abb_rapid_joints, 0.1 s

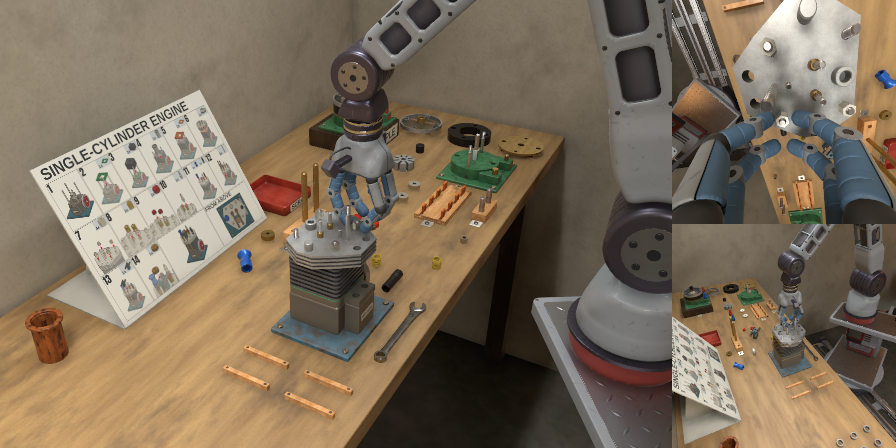R joints 29 14 122 -3 44 15, 657 -216 187, -2 -3 -100, 75 -66 0, 18, tips 18 -17 146, 18 16 146, -18 11 145, -18 -12 145. Torso joints 399. Base. Camera 755 753 761, -5 -85 -52, -100 6 0
MoveAbsJ [29.0,13.7,122.3,-3.1,44.2,14.7], vmax, fine, tool0;
g_MoveTo 17.9;
Set_thumb [18.1,-17.5,146.0];
Set_index [18.4,16.4,146.1];
Set_middle [-18.4,10.5,144.7];
Set_ring [-18.4,-11.7,144.9];
Set_torso [398.9];
Set_base [0.0,0.0,0.0];

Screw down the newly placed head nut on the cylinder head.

MoveAbsJ [27.9,13.9,122.0,-5.7,44.2,4.9], vmax, fine, tool0;
g_MoveTo 22.5;
Set_thumb [18.1,-20.2,146.1];
Set_index [18.4,19.7,146.3];
Set_middle [-18.4,17.1,146.0];
Set_ring [-18.4,-16.9,145.5];
